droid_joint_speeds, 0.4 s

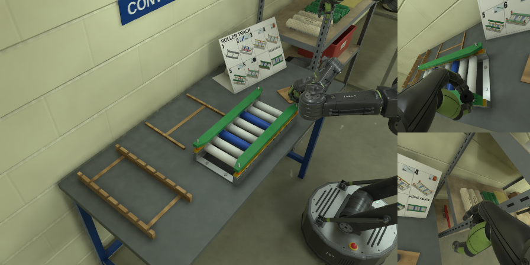R joints 110 42 -90 91 -112 101 -98, 563 -265 353, 0 0 -100, 77 -64 0, 34, tips 15 13 124, 15 81 126, 6 44 74, -10 40 66, -21 39 60. L joints 81 40 -88 125 47 -105 110, 437 154 153, -1 0 -100, -87 -50 0, 25, tips 15 -26 124, 24 -67 125, 6 -66 125, -10 -42 56, -22 -42 51. Torso joints 472. Base. Camera 4 1422 1156, 45 -56 -70, -78 -63 0

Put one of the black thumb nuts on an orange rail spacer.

[0.00, 0.00, 0.00, 0.00, 0.00, 0.00, 0.00, 0.64, 0.000, 0.000, 0.000, 0.000, 0.000, 0.000, 0.000, 0.000, 0.000, 0.000, 0.000, 0.000, 0.000, 0.000, 0.000, -0.03, -0.01, -0.03, 0.01, -0.06, 0.00, 0.03, 0.90, 0.000, 0.000, 0.000, 0.000, 0.000, 0.000, 0.000, 0.000, 0.000, 0.000, 0.000, 0.000, 0.000, 0.000, 0.000, 0.000, 0.000, 0.000, 0.000]
